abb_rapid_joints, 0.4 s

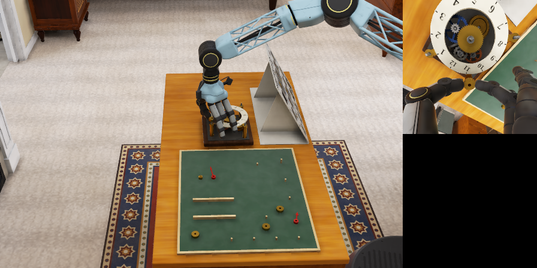R joints 29 69 45 64 -45 65 -124, 891 -113 101, -4 3 -100, -75 66 5, 20, tips 0 -24 158, 30 100 174, 0 20 160, -30 100 173. Torso joints 604. Camera 600 1388 1205, 17 -78 -61, -98 -21 -1
MoveAbsJ [29.2,69.4,44.6,64.4,-44.8,65.3,-123.9], vmax, fine, tool0;
g_MoveTo 20.4;
Set_thumb [0.0,-23.7,157.6];
Set_index [30.3,100.0,173.7];
Set_middle [0.0,20.0,160.5];
Set_ring [-30.3,100.2,173.4];
Set_torso [604.4];

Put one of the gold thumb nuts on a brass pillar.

MoveAbsJ [29.0,69.6,44.6,64.2,-44.8,65.3,-123.8], vmax, fine, tool0;
g_MoveTo 5.8;
Set_thumb [0.0,-21.4,156.6];
Set_index [30.3,100.0,173.6];
Set_middle [0.0,16.0,157.9];
Set_ring [-30.3,100.1,173.2];
